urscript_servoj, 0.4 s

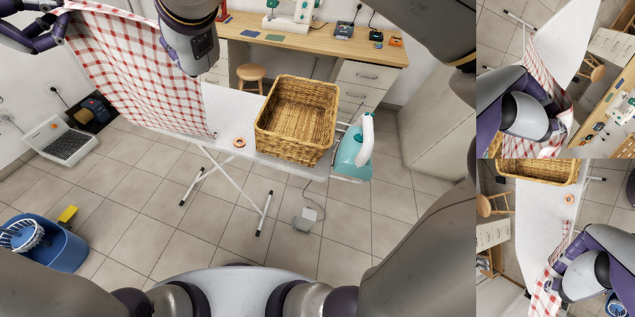R joints -53 19 70 144 -65 7, 432 105 1299, 80 59 -13, 8 -32 -94, 0, tips 17 45 137, 23 56 138, 5 55 139, -12 53 134. L joints 11 8 58 25 72 113, 535 372 1302, 73 -68 7, -20 -11 97, 0, tips 17 -45 137, 23 -57 139, 6 -53 138, -12 -52 134. Camera 44 -1 1436, 61 0 -79, -1 -100 0
servoj([-0.9330, 0.3299, 1.2254, 2.5128, -1.1359, 0.1270]) # right
rq_move(255) # right
set_thumb([0.017, 0.045, 0.137]) # right
set_index([0.023, 0.056, 0.138]) # right
set_middle([0.005, 0.055, 0.139]) # right
set_ring([-0.012, 0.053, 0.134]) # right
servoj([0.1972, 0.1344, 1.0155, 0.4299, 1.2484, 1.9637]) # left
rq_move(255) # left
set_thumb([0.017, -0.045, 0.137]) # left
set_index([0.023, -0.057, 0.139]) # left
set_middle([0.006, -0.053, 0.138]) # left
set_ring([-0.012, -0.052, 0.134]) # left

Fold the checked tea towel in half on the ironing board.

servoj([-0.9405, 0.3769, 0.9737, 2.4965, -1.1927, 0.1737]) # right
set_thumb([0.022, 0.086, 0.114]) # right
set_index([0.021, 0.028, 0.124]) # right
set_middle([0.005, 0.039, 0.130]) # right
servoj([0.1166, 0.1512, 0.8727, 0.4417, 1.1708, 2.2041]) # left
set_thumb([0.022, -0.088, 0.113]) # left
set_index([0.021, -0.028, 0.125]) # left
set_middle([0.005, -0.039, 0.130]) # left
set_ring([-0.012, -0.053, 0.134]) # left
